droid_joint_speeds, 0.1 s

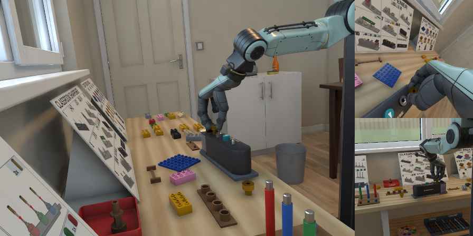R joints 8 -3 90 -35 -73 72, 488 -165 112, 2 0 -100, 28 -96 0, 16, tips 20 39 148, 31 71 149, 8 76 149, -13 52 67. Torso joints 808. Base. Camera 955 542 325, -42 -88 -21, -89 45 -9

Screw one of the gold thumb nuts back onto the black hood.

[-0.13, 0.32, -0.36, -0.12, -0.69, 1.05, 0.99, 0.000, 0.000, 0.000, 0.000, 0.000, 0.000, 0.000, 0.000, 0.000, 0.000, 0.000, 0.000, 0.000, 0.000, 0.000, 0.00]
